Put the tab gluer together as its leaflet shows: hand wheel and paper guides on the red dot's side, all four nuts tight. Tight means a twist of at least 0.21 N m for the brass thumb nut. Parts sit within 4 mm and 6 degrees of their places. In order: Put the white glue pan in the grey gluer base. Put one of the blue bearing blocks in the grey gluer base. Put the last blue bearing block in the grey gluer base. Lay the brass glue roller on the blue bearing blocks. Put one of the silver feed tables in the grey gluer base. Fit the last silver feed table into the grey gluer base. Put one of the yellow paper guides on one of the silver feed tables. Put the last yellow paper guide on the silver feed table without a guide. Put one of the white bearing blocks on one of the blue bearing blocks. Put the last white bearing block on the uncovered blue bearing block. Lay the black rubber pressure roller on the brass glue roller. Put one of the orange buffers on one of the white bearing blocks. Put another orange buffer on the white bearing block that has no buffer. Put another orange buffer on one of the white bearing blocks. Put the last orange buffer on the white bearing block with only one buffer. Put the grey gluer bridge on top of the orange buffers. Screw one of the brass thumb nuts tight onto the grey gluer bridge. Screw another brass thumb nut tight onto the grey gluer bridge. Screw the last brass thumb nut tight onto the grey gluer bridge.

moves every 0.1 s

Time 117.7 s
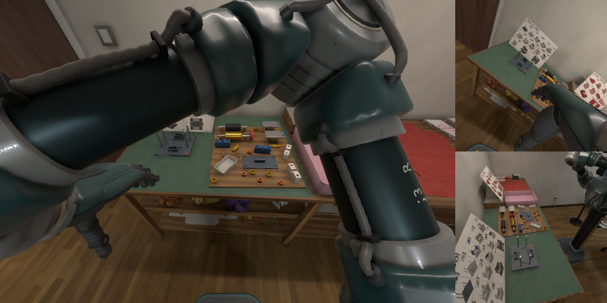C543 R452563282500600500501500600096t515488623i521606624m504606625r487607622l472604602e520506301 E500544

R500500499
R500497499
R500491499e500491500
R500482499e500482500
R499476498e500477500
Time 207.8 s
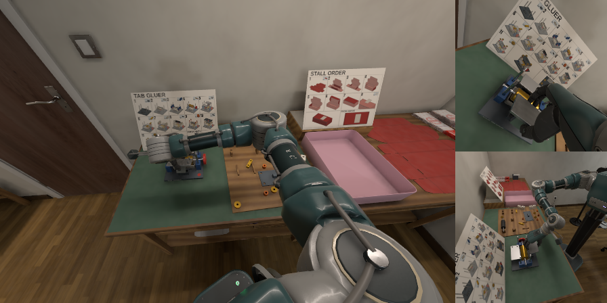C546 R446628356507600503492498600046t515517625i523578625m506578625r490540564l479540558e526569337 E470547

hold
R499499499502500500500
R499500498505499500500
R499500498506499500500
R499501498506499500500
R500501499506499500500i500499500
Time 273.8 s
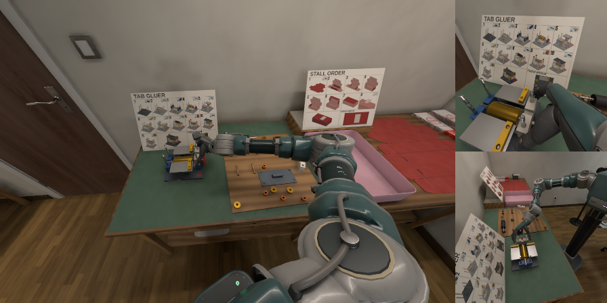C546 R463632371444583496491499600095t515492624i524602625m506601625r490540562l478540556e570578325 E470547

R500479499r500500502l500500502e502488503
R504469499501501499500r500500502
R512465498501502497500
R529473497500503495500l501500501
R544484497500504494500
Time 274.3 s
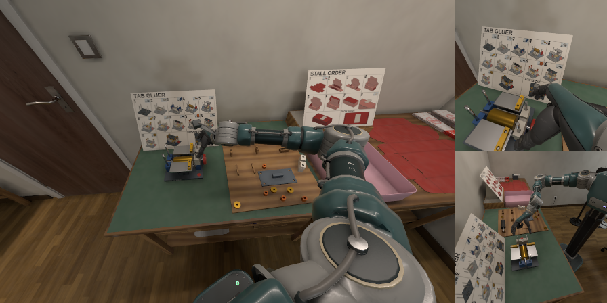C546 R469618371447585498494499600095t515492624i524602625m506601625r490540566l478540559e576571324 E470547

R552491497500504493500l501499501
R554495496500505493500
R553498496500505493500
R553499496500505492500
R553499497499505492500
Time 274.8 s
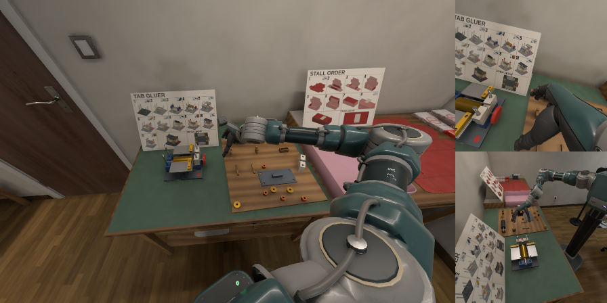C546 R498615370458591503503499600095t515492624i524602625m506601625r490540566l479539560e592561311 E470547

R554500497499505493500
R553501497499505493500
R553502497499505492500
R553502497499505492500
R554503497499505493500
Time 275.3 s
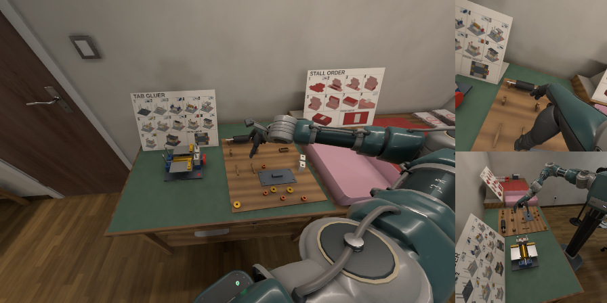C546 R524616369470595504512500599095t515492624i524602625m506601625r490540566l479539560e604552296 E470547

R554504497499505493500e515486471
R553504497499505493500e512488473
R553505497499505493500
R553507496498505492500
R553507497498506492500
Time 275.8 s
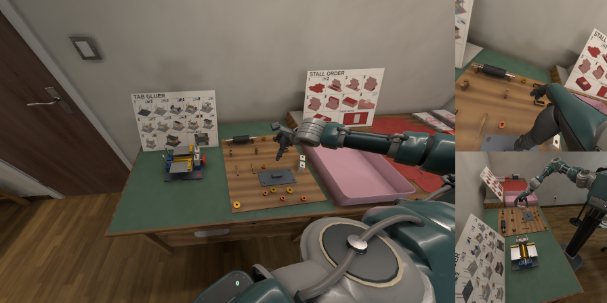C546 R556620367484599504522500598095t515492624i524602625m506601625r490540566l479539560e610545282 E470547

R552507497498506493500
R552509497498505493500
R550510498499505493500
R544511499499504494500
R535512499498504495500
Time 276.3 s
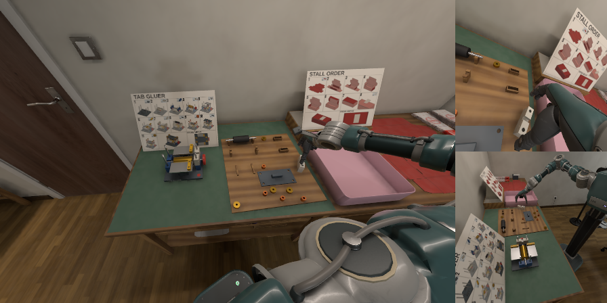C546 R581625366495600502530500595095t515492624i524602625m506601625r490540566l479539560e611540276 E470547

R523515499499503496500
R511517499500501497500
R504512499
hold
hold
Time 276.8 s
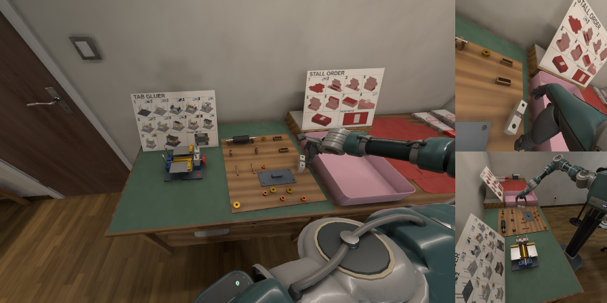C546 R590632366500600500533500594095t515492624i524602625m506601625r490540566l479539560e610541277 E470547

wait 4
R498499499
hold
hold
hold
R497505501500501499500
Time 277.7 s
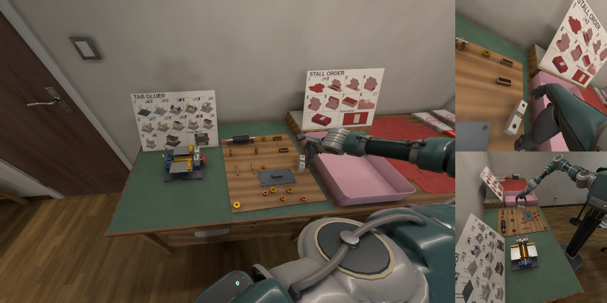C546 R590631366500600500533500594095t515492624i524602625m506601625r490540566l479539560e610541277 E470547

R495511502
R494514502499501499500
R495514501
R497516500
R499516499
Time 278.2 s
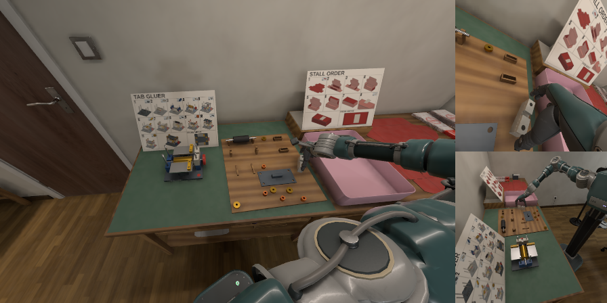C546 R588640367501600499534500594095t515492624i524602625m506601625r490540566l479539560e609544282 E470547

R499513499
R499508499
R499504499
hold
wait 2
Rt500507500i500494500m500495500
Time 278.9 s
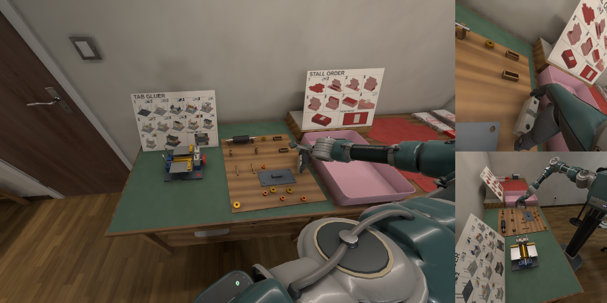C546 R588643367501600499534500594095t515492624i524602625m506601625r490540566l479539560e609546284 E470547

hold
Rt500506500i500494500m500495500
Rt500505500i500495500m500495500
Rt500502500i500499500m500499500
Rt500508501i500496501m500497501l500500499
Rt500513501i499494501m500495500r500500497l500500497
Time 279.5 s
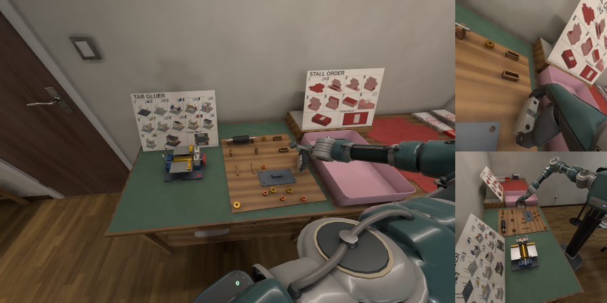C546 R588643367501600499534500594078t515501624i524594625m506595625r490540566l479539559e609546284 E470547

Ri499493501l501500497
R500494499t501515500i499491500m500493499r500500497
R499486499r500500497l501501497
R496475499m500494500
R491466499500499500500t500513500i500493501m500495500r500500497l500500498e504494486
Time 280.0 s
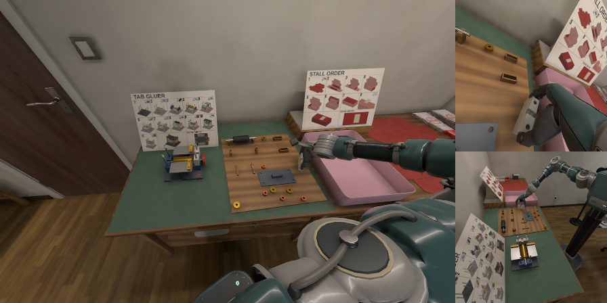C546 R587638367501600499534500594075t515502625i523593625m506593625r490540561l479540555e609544282 E470547

R480464499500498499500t500511500i500495501m500496500r500500497l500500498
R463468499500497500500t500509500m500497500l500500498
R451474500500496500500t500508500r500501498l500501498
R445479500500495500500
R444482500500495500500l500501499
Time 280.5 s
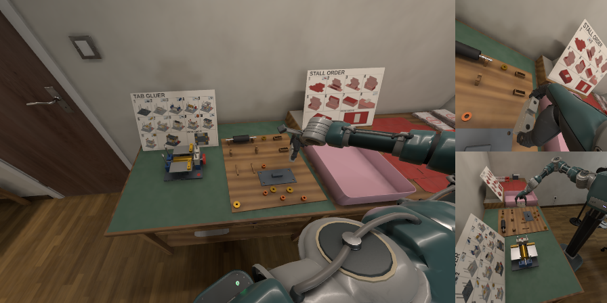C546 R568622368502600500529500596076t515502624i524593626m506594625r491541558l479540552e609544283 E470547

R444484500500495500500t500508501i500495500m500497500r499501499
R444486500500496501500t501507501i500496500l500501500
R443487499500496501500m500498500r499501500
R443487499500495500500t501509500i500495500m500497500r500501500
R443488499500495500500t500512500i499494501m500495500
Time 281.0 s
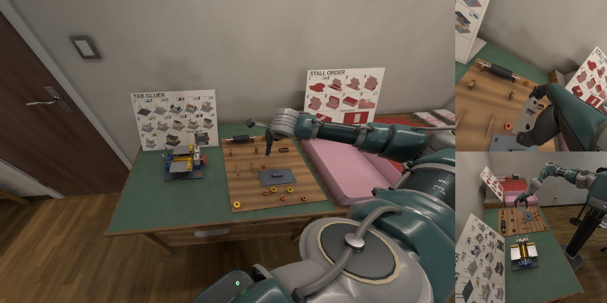C546 R541615368501600500521500598076t515502625i524593625m506594625r490542557l478541552e602554299 E470547

R443489499500495500500i499493501r500501499
R443490499500496500500t500510501i499494501m500496500l500500499e469516537
R443490499500496501500t500509500
R442490499500495501500t501508500i500495500m500497500
R443492498500495500500t501511500i500494500m500496500
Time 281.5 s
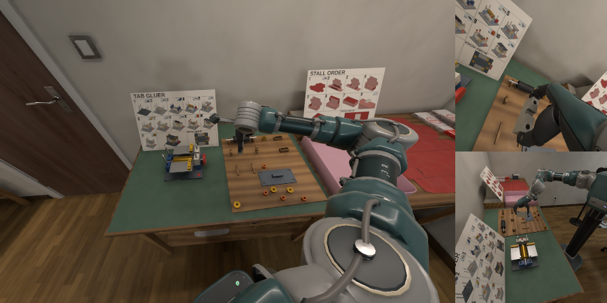C546 R512610368501600500513500599076t515502624i524593626m506594625r490543556l478542551e584563318 E470547

R443492498500496500500
R443492498500496501500t500508501i500495501m500497500
R443492498501495501500t500506501i500496501m500498500l500500501
R443493498501495500500t500505500i500497500r500500501
R443494498500495500500t500507500i499496500m500497500r500499502l501499502e449502517
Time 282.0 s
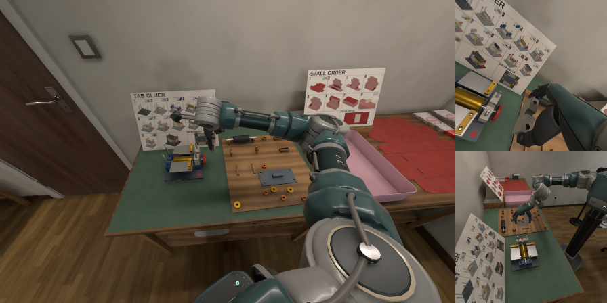C546 R479606369501600500504500600077t515502625i524593625m506594625r490543557l478542551e559568332 E470547

R442494498500496500500t501513500i499493500m500495500e449499514
R443495498500496501500r500500499l501500500e450500510
R443497498501495501500t500510501i500495501m500496500l500501499e450502506
R444498498501495501500t500507501i500496501m500498500e450500503
R448500498501496500500t500505500i500497500e453500500
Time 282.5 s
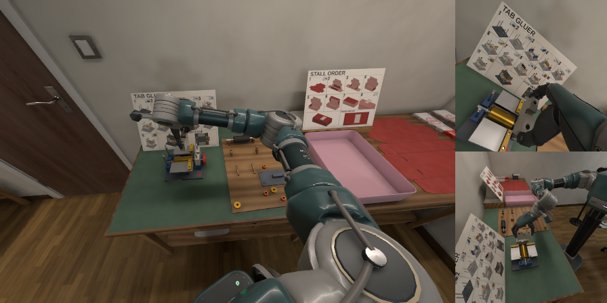C546 R449605369500600500495500600076t515502625i524593625m506594625r490542557l478542552e532568337 E470547

R455503498500497500500t500507500i500495500r500500501l501499501e459500498
R466508498500497500500t501512500i500493500m500495500e469501497
R479512498501498501500r500501500l501500500
R490511498t501510501i499495501m500496500r500501499l500501499
Rt500507501i499497501m500498500
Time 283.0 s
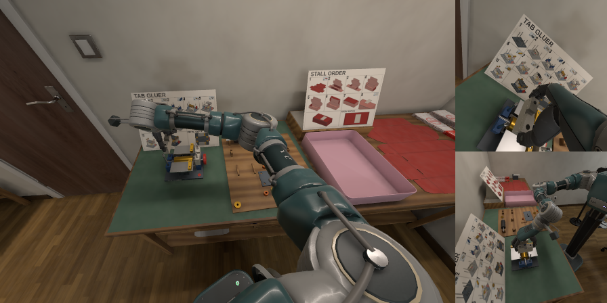C546 R433609369500600500491500600076t515502624i524593625m506593625r490543557l479541552e518569336 E470547

R499500499t500505501m500499500r500499500
Rt500507500i500495500m500498500r500499501l500499501
Rt500512500i500493500m500495500
Rt501519500i500490501m499491500
Rt501517500m499492500r500501499l500501499
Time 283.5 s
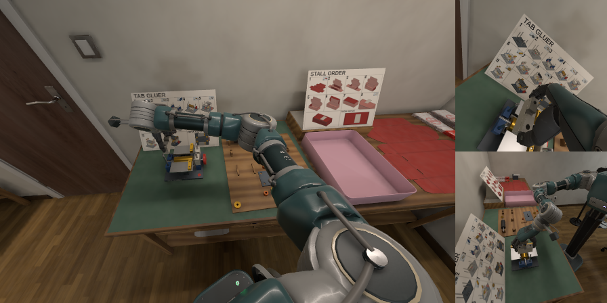C546 R433609369500600500491500600075t515503625i524593625m506593625r490542558l478541552e518569336 E470547

Rt501514500i499493501m500494500
Rt501512500m500495500r499501498
hold
R500500498
Rt500511500
Ri500494500m500496499
Rt500510501m500496500
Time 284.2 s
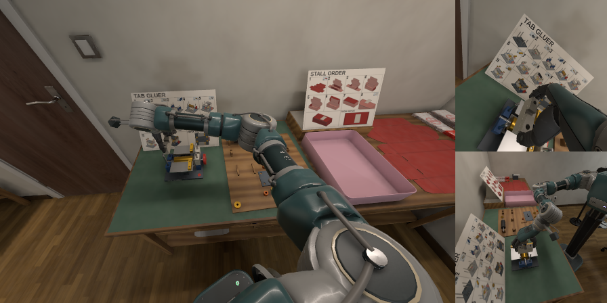C546 R433609369500600500491500600076t515502624i524593626m506593625r489543556l478542551e518570336 E470547

R500499498i500495500m500497500
Rt500508500i500496500
R499499498t500509500i500495501
R493500498500500498500t500512500i500493501m500495500
R486501498500500497500t500510501i500494501m500496500
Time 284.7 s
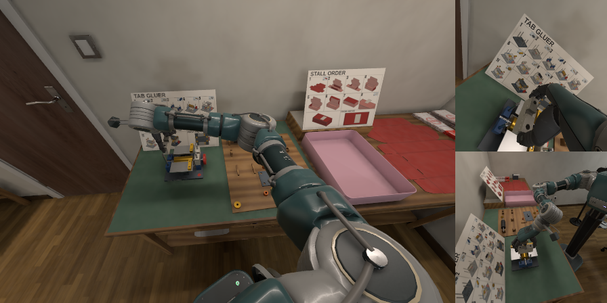C546 R432609368501600500491500600076t515502624i524593625m506594625r489543556l478542551e516569336 E470547

R484501498t500509501
R488501498501500498500
R495501498t501511500m500495500
R499501498t501516500i499491501m500493500
R500502499t501518500
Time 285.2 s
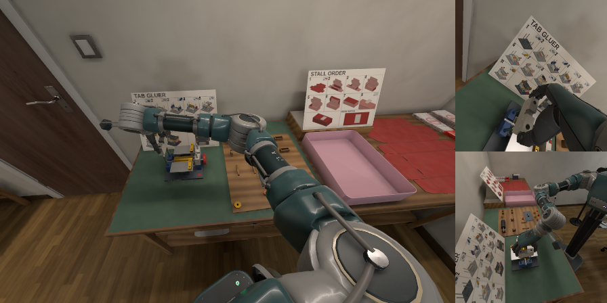C546 R427611368504600501491500600075t515503625i524593626m506593625r489543556l478542551e511569335 E470547

R500502499t501516500
R499503499t501515500
R500503498
R500504498
R500505498
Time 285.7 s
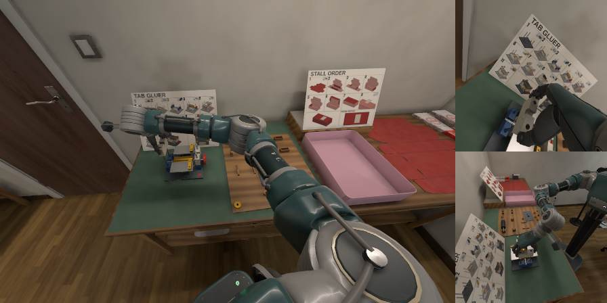C546 R427612368504600501491500600075t515503625i524593626m506593626r489543556l478542551e511570334 E470547

R500507499
R500508499
R500507499
R500506499
R500504498t500514500i500492500m500494500
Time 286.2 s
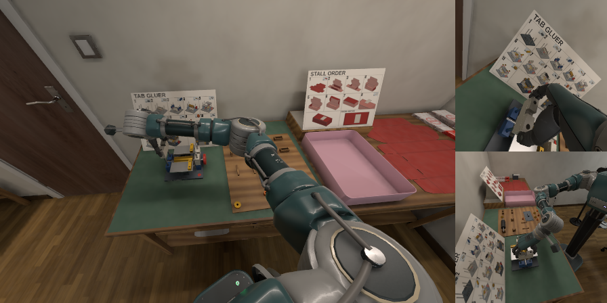C546 R427616368504600501491500600075t515503625i524593626m506593626r489543556l478542551e511572334 E470547

hold
Rt500513500
Ri499493501m500495500
Rt500511501i499494501
Rt500510501m500496500
hold
Rt501515500i500492501m500494500
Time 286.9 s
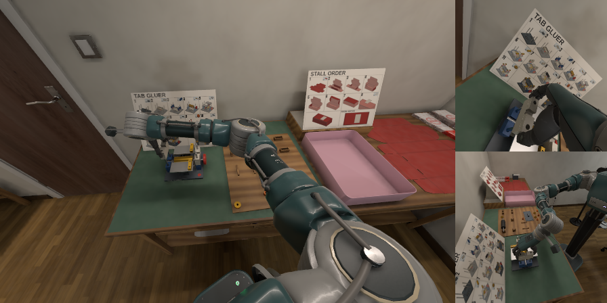C546 R427617368504600501491500600076t515502625i524593626m506593626r489543556l478542551e511573334 E470547

R500500499500500501500t501521499i499489500m500491499
R501501499499500507500t501522499i499488500m500490499
R503503499499500514500t501521499
R504505499499500518500t501518500i500491501m499492500e529513502
R503506499498500518500t501516500i500492501m499494500e529512501
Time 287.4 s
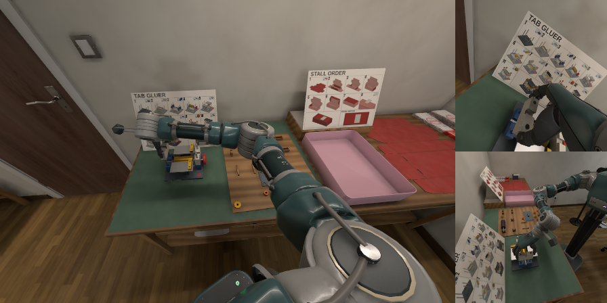C546 R428618368487599500491499600075t516503625i524593625m506593625r489543556l478542551e519576335 E470547

R502507499498500517500t500513500i500493500m500495500
R503508499498500517500
R503509499499500518500m500495500
R503509500499500518500t500512500i499494501m500496500
R503510500498500518500t499510500i499495501
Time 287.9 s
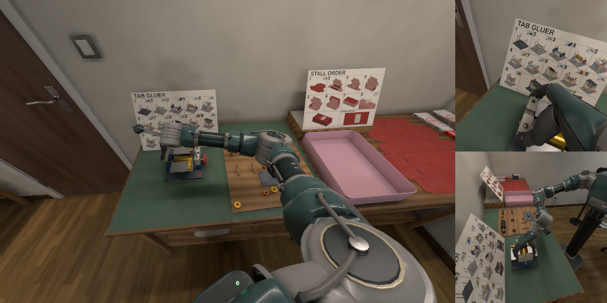C546 R428622368457590497492500600076t516502625i524593625m506593625r489543556l478542551e533585333 E470547

R503511499498500516500t499509500m500497500
R502514499500500508500t499508500
R500516499501500499500i500495500
R500514499
R500510498
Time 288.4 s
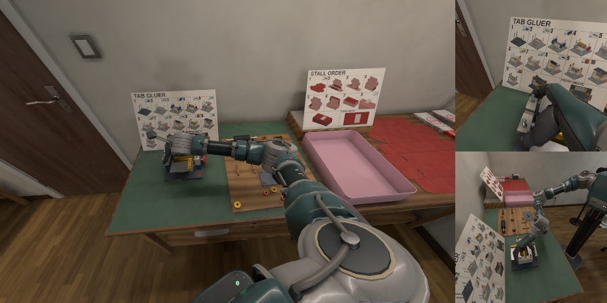C546 R428629368447585496491500600076t516502624i524593625m506593625r489543556l478542551e537591330 E470547

R500506499t499508500i500496500m500498500
R500505499t499506500i500497500r500499501l501500501
Rt499505500m500499500r500499502l501499501
Rt499504500i500498500r500499502l501499502
Rt499503500m500499500r500499503l501499502
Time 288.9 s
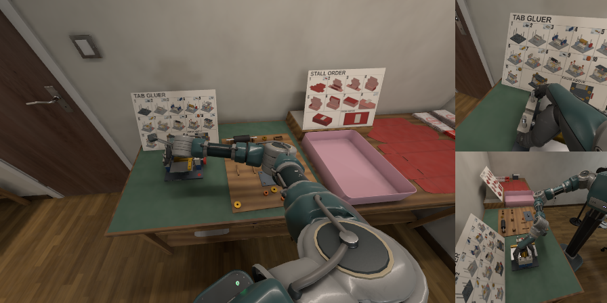C546 R428632368447585496492500600077t516502624i524593625m506594625r490542558l478541552e537592329 E470547

Rr500499503l500499503
Rt499502500i500499500m500500501r500499503
Rr500499503l500499502
Rt499502501l501500502
Rr500500502
Rm500499499r500500501
